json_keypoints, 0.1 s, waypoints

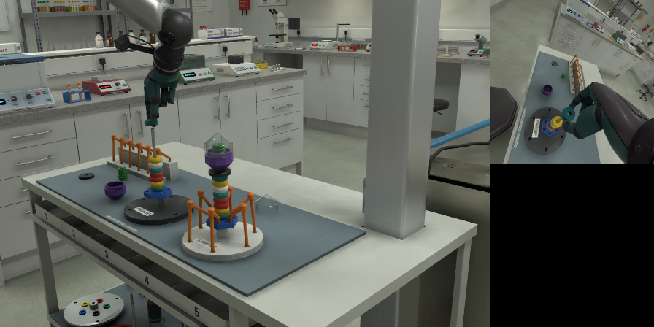R 483 -229 243, -13 6 -99, 40 92 0, 16, tips 15 25 124, 15 67 125, 6 43 67, -10 42 60, -21 40 55. Base. Camera -159 -1251 486, 64 71 -29, 73 -68 -3
{"arm": {"points": [498.4, -235.7, 361.6, 475.7, -245.2, 242.8, 489.8, -212.6, 242.8], "thumb": [15.3, 24.6, 124.3], "index": [15.2, 66.9, 125.4], "middle": [6.4, 43.4, 67.3], "ring": [-9.6, 41.6, 60.5], "little": [-21.1, 40.4, 54.7]}, "base": [0.0, 0.0, 0.000]}

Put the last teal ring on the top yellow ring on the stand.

{"arm": {"points": [499.5, -235.6, 360.2, 479.9, -238.3, 241.4, 488.2, -219.3, 241.4], "thumb": [16.0, 29.5, 123.4], "index": [15.2, 61.7, 124.3], "middle": [6.3, 43.7, 67.2], "ring": [-9.9, 41.2, 59.6], "little": [-20.8, 40.4, 54.8]}, "base": [0.1, -0.4, 0.000]}
